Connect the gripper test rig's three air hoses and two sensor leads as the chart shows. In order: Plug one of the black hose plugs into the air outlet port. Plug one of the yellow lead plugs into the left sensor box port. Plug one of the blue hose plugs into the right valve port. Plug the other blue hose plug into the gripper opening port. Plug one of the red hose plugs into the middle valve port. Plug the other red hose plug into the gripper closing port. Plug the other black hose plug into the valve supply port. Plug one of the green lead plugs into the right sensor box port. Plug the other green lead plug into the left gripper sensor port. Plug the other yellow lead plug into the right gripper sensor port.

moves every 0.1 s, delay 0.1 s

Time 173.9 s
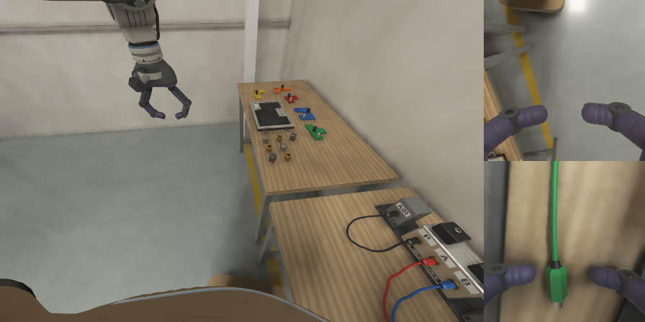C547 R693650230501600500404501471045t500468630i500530631e647546218 L454562347500600500400500503028t500523630i500478631e433490295

Rt500503500i500498500
R498498499t500503500i500499500
Rt500505499i500495498
Rt500507498i500490497
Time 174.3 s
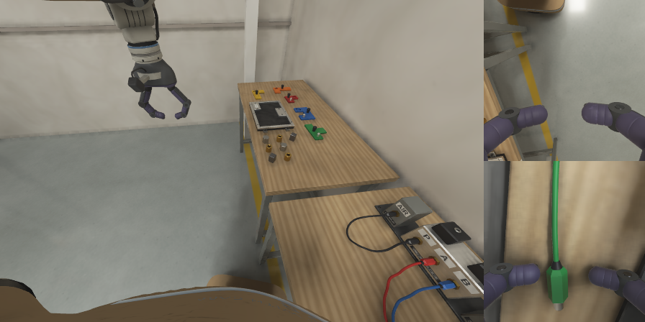C547 R693650230500600500404500471040t500472630i500528631e647546218 L454562347500600500400500503028t500523630i500478631e432490294

Rt500499500i500499500
R499498500t500502500i500496500
R499499500t500497501i500502502
Rt500503499i500494499
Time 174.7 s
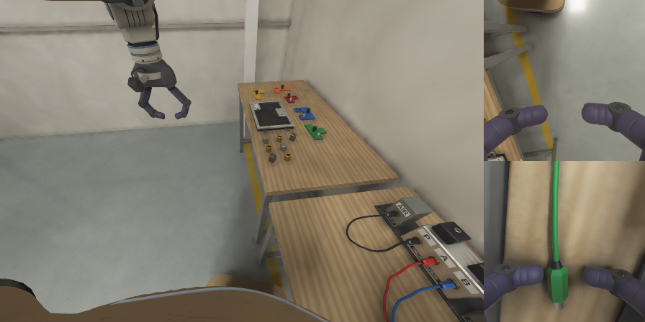C547 R693650230500600500404500471031t500475629i500523629e647546218 L454562347500600500400500503028t500523630i500478631e432490295

Rt500502501i500500501
Rt500505499i500494498
Rt500501501i500502501
R498499499
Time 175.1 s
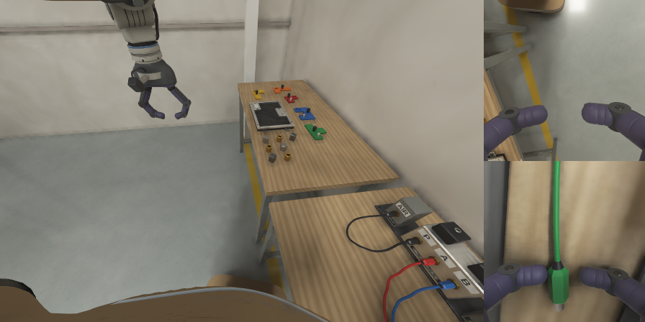C547 R693650230500600500404500471025t500478629i500520629e647546219 L454562347500600500400500503028t500523630i500478631e432490294

R498500499
R498501499t500504501i500496501
hold
hold
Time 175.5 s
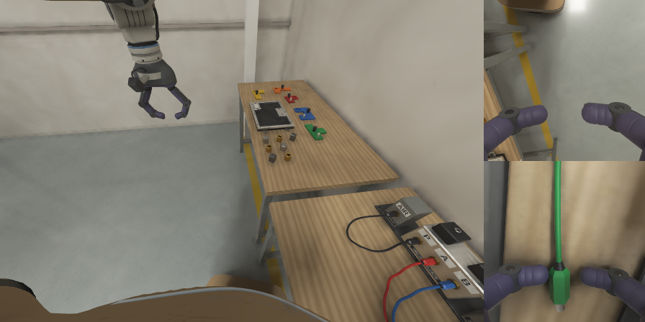C547 R693650230500600500404500471024t500480629i500520630e647546219 L454562347500600500400500503028t500523630i500478631e433490294

Rt500503501i500496501
Ri500496501
Rt500502501i500496501
Rt500500501i500499501
Rt500505497i500490495
